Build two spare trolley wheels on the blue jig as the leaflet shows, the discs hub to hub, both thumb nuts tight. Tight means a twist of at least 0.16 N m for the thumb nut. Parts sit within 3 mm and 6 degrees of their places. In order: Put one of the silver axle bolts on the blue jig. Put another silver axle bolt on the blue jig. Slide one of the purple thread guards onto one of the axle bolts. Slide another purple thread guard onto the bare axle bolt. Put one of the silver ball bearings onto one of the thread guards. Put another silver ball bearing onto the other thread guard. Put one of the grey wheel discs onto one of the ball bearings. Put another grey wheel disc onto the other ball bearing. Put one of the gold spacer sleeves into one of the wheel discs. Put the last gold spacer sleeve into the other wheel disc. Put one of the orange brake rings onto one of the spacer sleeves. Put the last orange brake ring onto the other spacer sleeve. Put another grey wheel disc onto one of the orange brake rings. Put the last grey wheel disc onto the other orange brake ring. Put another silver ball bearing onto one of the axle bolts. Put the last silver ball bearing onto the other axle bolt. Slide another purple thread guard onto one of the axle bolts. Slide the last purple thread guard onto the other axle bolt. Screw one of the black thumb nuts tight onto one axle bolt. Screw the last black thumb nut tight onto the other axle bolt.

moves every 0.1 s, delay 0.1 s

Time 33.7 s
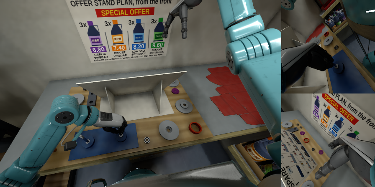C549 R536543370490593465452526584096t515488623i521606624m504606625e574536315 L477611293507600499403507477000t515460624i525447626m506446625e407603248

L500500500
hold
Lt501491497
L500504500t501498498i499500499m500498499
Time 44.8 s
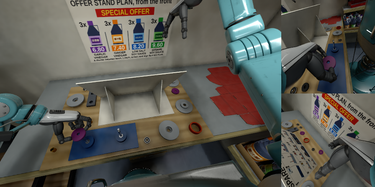C549 R536543370490593465452526584096t515488623i521606624m504606625e574536315 L441603285525589462423494436029t517483608i516423607m506455563e388594232

L500502500502500501500
L500504500504500502500
L500506499
L500507500
L500508500
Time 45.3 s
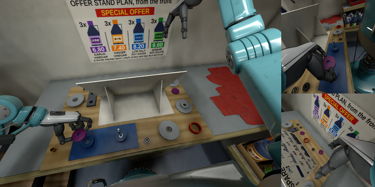C549 R536543370490593465452526584096t515488623i521606624m504606625e574536315 L441605285523591465424495436029t517483608i516423607m506455563e388594230

L500508500
hold
hold
hold
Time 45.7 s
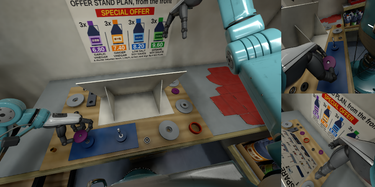C549 R536543370490593465452526584096t515488623i521606624m504606625e574536315 L441607285523591465424495436029t517483608i516423607m506455563e389595229

L500510500
L500520500
L500527500e509508488
L500528500501500500500e509508489
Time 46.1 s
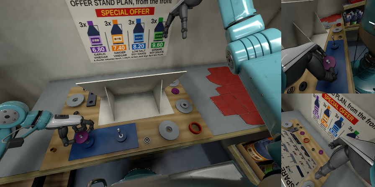C549 R536543370490593465452526584096t515488623i521606624m504606625e574536315 L441612285523591465424495436029t517483608i516423607m506455563e389596227

L500525500e507507490
L500521500t501492498i501507499
L500515500t500497499i500502499
L500510500t500501500i500499500
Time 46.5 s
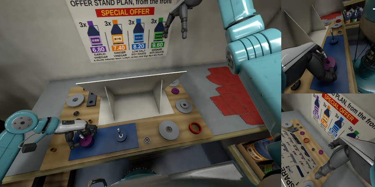C549 R536543370490593465452526584096t515488623i521606624m504606625e574536315 L441622285523591466423495436029t517483608i516423607m506455563e392599223

L500505500
Lt500502501i500498501
L500500500t499503502i499498503
L500499500t498507507i499497506m500500502
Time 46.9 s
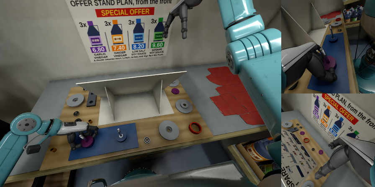C549 R536543370490593465452526584096t515488623i521606624m504606625e574536315 L441625285523591466424495436031t517484608i516422608m506455563e393599222

L500497500i499496506m500501506
L500495500t499503504
L500490500t499500500m500500506
L500484500m500500506
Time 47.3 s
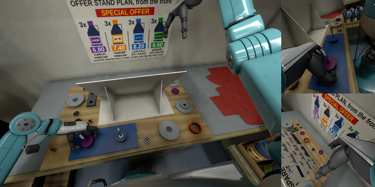C549 R536543370490593465452526584096t515488623i521606624m504606625e574536315 L441624285523591466424495436039t516491614i515417614m506456567e393599222

L499475501m500500505
L499469501
L497466503
L496467505m500500501
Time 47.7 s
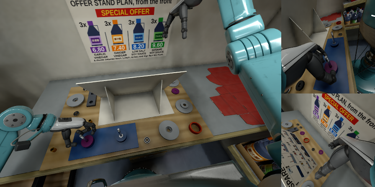C549 R536543370490593465452526584096t515488623i521606624m504606625e574536315 L441614286523591466424495436038t515490613i515417615m506456573e390597226

L493473509
L491481510
L493490507
hold
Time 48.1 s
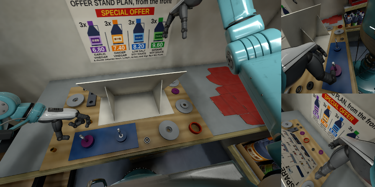C549 R536543370490593465452526584096t515488623i521606624m504606625e574536315 L438603289523591466424495436038t515490613i515417615m506456574e387593233

hold
hold
L496502512500496500500t500500501e504503506
L492504525500492499500t500501501i500499501
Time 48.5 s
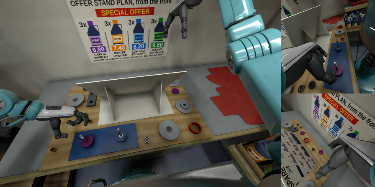C549 R536543370490593465452526584096t515488623i521606624m504606625e574536315 L437602290523591466424495435038t515490613i515417615m506456574e387592233

L488506537500488498500
L484508543500485499500t500501502i500499502
L484510546500484499500
L485511547500483499500
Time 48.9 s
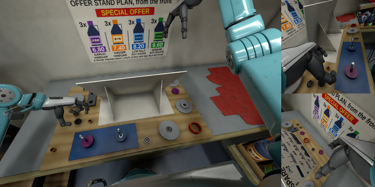C549 R536543370490593465452526584096t515488623i521606624m504606625e574536315 L432604306531590470437496422040t515491615i515416616m506456574e389593239

L488511548501483499500
L490511548501483499500t500501501i500499501
L493511548501483499500
L496511549501483499500
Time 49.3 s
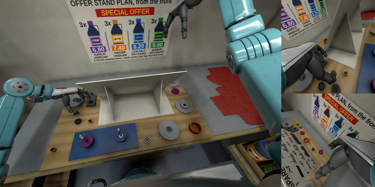C549 R536543370490593465452526584096t515488623i521606624m504606625e574536315 L427610329540589480460497408041t515492617i515415617m506456574e394592251

L500511549501483499500
L503510549502483499500
L505510548502483500500
L507509548502483500500
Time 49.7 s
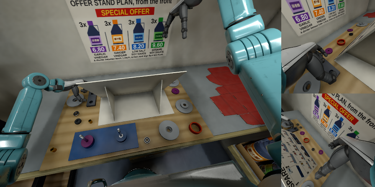C549 R536543370490593465452526584096t515488623i521606624m504606625e574536315 L428613348545589490480499402042t515492617i515414618m506456574e400592259

L509508549502486499500
L510508548501489500500
L509506538501493500500
L507504526
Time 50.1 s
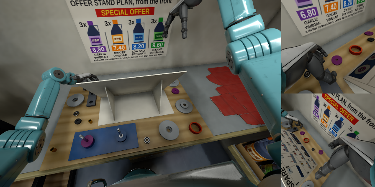C549 R536543370490593465452526584096t515488623i521606624m504606625e574536315 L432617368547588498498499400042t515492617i515414618m506456574e409587272

L503502513
L501501505
hold
hold
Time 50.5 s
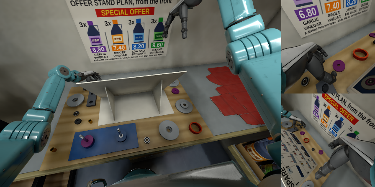C549 R536543370490593465452526584096t515488623i521606624m504606625e574536315 L433618373547588500499500400042t515492617i515414618m506456574e413583278

hold
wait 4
L499500500
hold
hold
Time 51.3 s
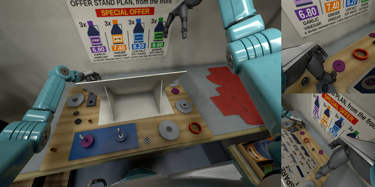C549 R536543370490593465452526584096t515488623i521606624m504606625e574536315 L433618373547588500499500400042t515492617i515414618m506456574e413584277

hold
L507504500
L515508500
L518514500
L515517500
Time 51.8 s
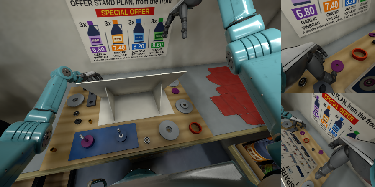C549 R536543370490593465452526584096t515488623i521606624m504606625e574536315 L436620373547588500499500400042t515492617i515414618m506456574e415585277

L510519499
L505517500
L503512500
L502509500500500501500t500497497i500503496
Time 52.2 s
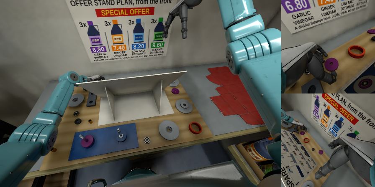C549 R536543370490593465452526584096t515488623i521606624m504606625e574536315 L440627373547588500499500400042t515492617i515414618m506456574e418587277

L502510500t501494492i501505492
L504512500i501505493
L504510501t499494493i501505494
Lt499495496i500505497
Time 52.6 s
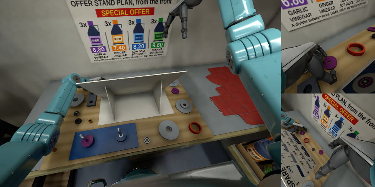C549 R536543370490593465452526584096t515488623i521606624m504606625e574536316 L441630373547588500499500400035t517488610i516420611m506456574e419587278

Lt500494497i501505498
Lt499499500i499500500
Lt499497500i500504500m500500499
Lt500493500i501507499m500500497
